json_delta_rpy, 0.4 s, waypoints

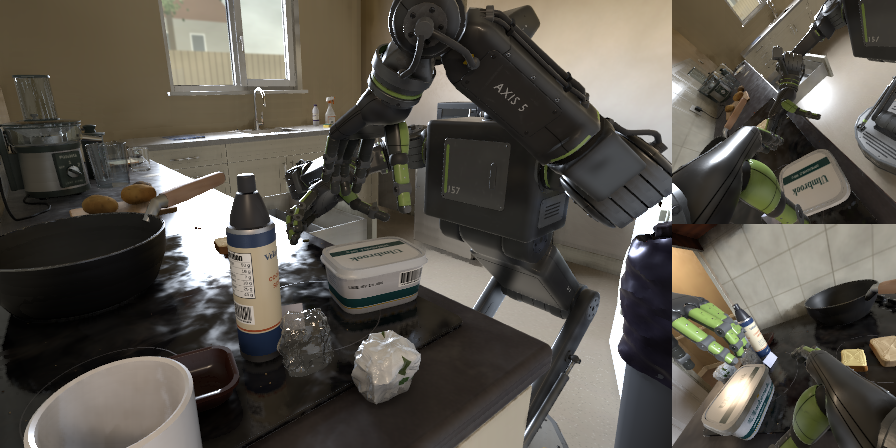R 487 33 241, 19 84 -51, 98 -22 1, 96, tips 15 -32 111, 21 125 111, 4 126 112, -13 126 109, -30 122 87. L 517 140 321, 0 0 -100, 14 99 0, 96, tips 15 12 123, 21 -106 124, 4 -106 125, -13 -107 122, -28 -104 102. Camera 856 514 445, -56 -77 -31, -80 60 -2

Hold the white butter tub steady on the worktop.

{"right": {"position": {"x": 5.5, "y": 14.5, "z": -10.0}, "rotation": {"roll": 2.6, "pitch": -0.1, "yaw": -0.5}, "thumb": {"thumb_x": 0.0, "thumb_y": -0.2, "thumb_z": -0.1}, "index": {"index_x": 0.0, "index_y": 0.5, "index_z": -0.3}, "middle": {"middle_x": 0.0, "middle_y": -0.2, "middle_z": 0.2}, "ring": {"ring_x": -0.1, "ring_y": 0.0, "ring_z": 0.1}, "little": {"little_x": 0.1, "little_y": 0.4, "little_z": -0.3}}, "left": {"position": {"x": -2.6, "y": -1.3, "z": -4.3}, "rotation": {"roll": 0.0, "pitch": 0.1, "yaw": -5.1}}}
